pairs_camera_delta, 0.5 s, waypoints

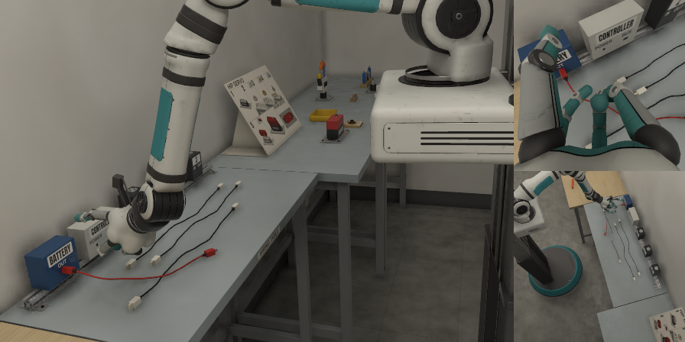R -305 154 1182, -53 40 75, 76 61 21, 72, tips 0 -91 147, -12 7 125, 12 16 147, 13 -17 93, -19 -6 147. Base. Camera 610, -7 -94 -33

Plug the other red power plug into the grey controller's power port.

position x=+70 y=-6 z=+32 rotation rx=+3.3 ry=+33.0 rz=+9.2 index index_x=-1 index_y=+0 index_z=+0 middle middle_x=+0 middle_y=+1 middle_z=+0 ring ring_x=+0 ring_y=+0 ring_z=+0 little little_x=+0 little_y=-1 little_z=+0
